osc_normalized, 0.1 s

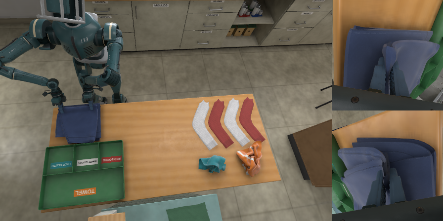R 434 -162 61, 60 6 -80, -80 -8 -60, 8. L 405 37 60, 68 7 -73, 72 7 69, 8. Base. Camera 941 467 1323, -38 8 -92, 2 100 8

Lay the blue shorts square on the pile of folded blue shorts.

[-0.030, -0.002, -0.003, -0.003, -0.012, 0.000, 0.92, -0.033, -0.006, -0.003, 0.003, -0.017, 0.000, 0.92, 0.000, 0.000, 0.000]
